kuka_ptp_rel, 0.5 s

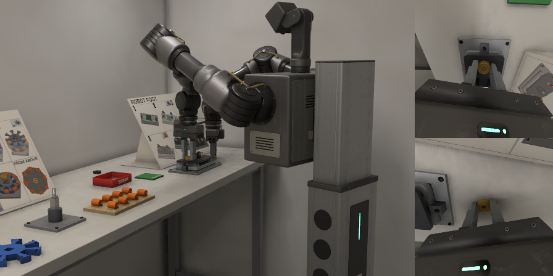R joints 110 9 -126 89 -58 21 -49, 566 -117 14, 0 0 -100, 63 -78 0, 26. L joints 122 7 -127 109 -50 20 -74, 481 93 56, 0 0 -100, 99 14 0, 27. Torso joints 649. Base. Camera -976 1394 430, 71 -68 -15, -69 -72 -1

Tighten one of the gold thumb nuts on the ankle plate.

R: PTP_REL {A1 0.12, A2 0.14, A3 0.05, A4 0.20, A5 -0.02, A6 -0.01, A7 0.04}
R: GRIP(0.0)
L: PTP_REL {A1 1.01, A2 -0.82, A3 -1.34, A4 0.33, A5 1.71, A6 0.13, A7 -56.91}
L: GRIP(0.0)
SET_torso({t1 -0.8})
